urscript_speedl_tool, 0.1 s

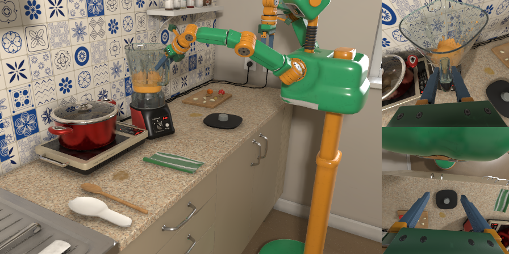R 332 300 1587, 0 100 0, -51 0 -86, 80. L -119 326 1481, -53 66 53, 71 1 70, 30. Camera 640, 0 37 93, 100 -1 0

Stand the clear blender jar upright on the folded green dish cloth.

speedl(in_tool([0.000, 0.000, 0.000, 0.00, 0.00, 0.00]), a=5) # right
rq_move(0) # right
speedl(in_tool([-0.001, 0.000, -0.001, 0.00, 0.00, 0.00]), a=5) # left
rq_move(158) # left
